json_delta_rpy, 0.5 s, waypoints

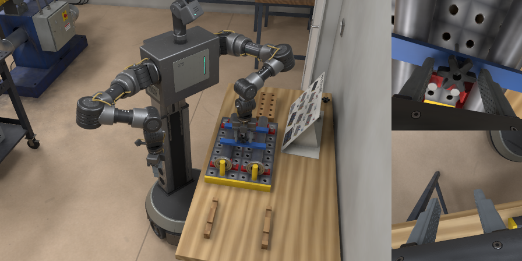R 377 -383 1017, 0 0 -100, -63 77 0, 46. L 450 60 1000, 1 0 -100, 72 69 0, 59. Base. Camera 1458 -952 2238, -62 45 -64, 61 79 -3

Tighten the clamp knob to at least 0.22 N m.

{"right": {"position": {"x": 0.1, "y": 0.0, "z": -0.1}, "rotation": {"roll": 0.0, "pitch": 0.1, "yaw": 0.8}}, "left": {"position": {"x": 0.3, "y": -0.3, "z": -0.1}, "rotation": {"roll": -0.1, "pitch": -0.1, "yaw": -1.4}, "grip": 0.34}, "base": {"forward": -0.2, "left": 0.0, "turn_left": 0.0}}
